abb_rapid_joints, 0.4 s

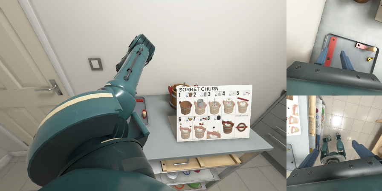R joints 111 31 -66 107 -60 115 -93, 337 -104 376, 0 0 -100, 0 -100 0, 110. L joints 120 39 114 74 -108 -71 -125, 314 676 114, 36 -13 -92, -34 -94 0, 41. Torso joints 456. Base. Head 62 35. Camera 71 78 512, 39 73 -57, 88 -47 0
T_ROB_R: MoveAbsJ [110.9,30.5,-66.4,106.9,-60.2,115.2,-92.9], vmax, fine, tool0;
T_ROB_R: g_MoveTo 110.0;
T_ROB_L: MoveAbsJ [119.7,39.0,114.1,73.9,-108.2,-71.1,-125.1], vmax, fine, tool0;
T_ROB_L: g_MoveTo 40.8;
Set_torso [456.2];
Set_base [0.0,0.0,0.0];
Set_head [62.1,34.5];

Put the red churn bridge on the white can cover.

T_ROB_R: MoveAbsJ [110.9,30.6,-66.4,106.8,-60.1,115.2,-93.0], vmax, fine, tool0;
T_ROB_L: MoveAbsJ [115.5,49.8,118.7,66.6,-109.1,-70.9,-132.0], vmax, fine, tool0;
Set_torso [455.3];
Set_base [-0.2,0.0,0.0];
